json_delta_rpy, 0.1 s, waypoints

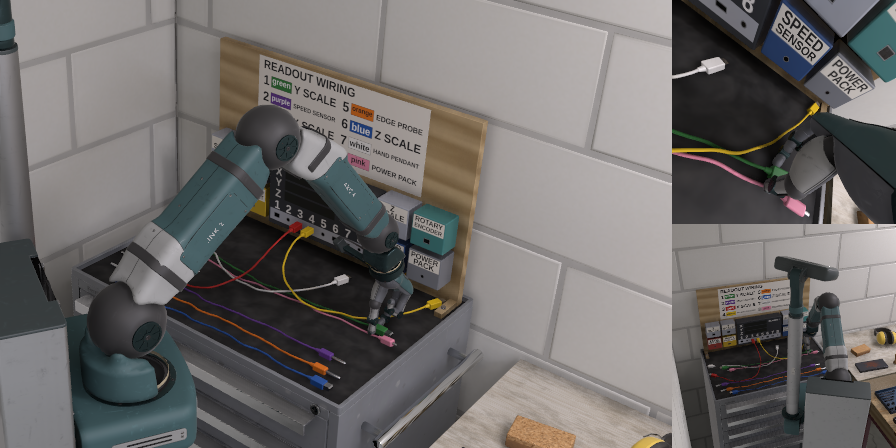R 596 168 8, -26 -7 -96, 93 26 -27, 9, tips 13 18 125, 20 44 118, 5 40 64. Base. Camera -255 -1235 1118, 41 78 -48, 90 -43 6

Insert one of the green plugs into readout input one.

{"arm": {"position": {"x": 1.3, "y": 0.7, "z": -2.9}, "rotation": {"roll": 0.0, "pitch": -0.6, "yaw": 0.3}, "grip": 0.00, "thumb": {"thumb_x": 0.0, "thumb_y": -0.7, "thumb_z": -0.1}, "index": {"index_x": 0.0, "index_y": -4.0, "index_z": -3.0}, "middle": {"middle_x": 0.0, "middle_y": -0.4, "middle_z": 0.6}}, "base": {"forward": -0.1, "left": 0.0, "turn_left": 0.0}}
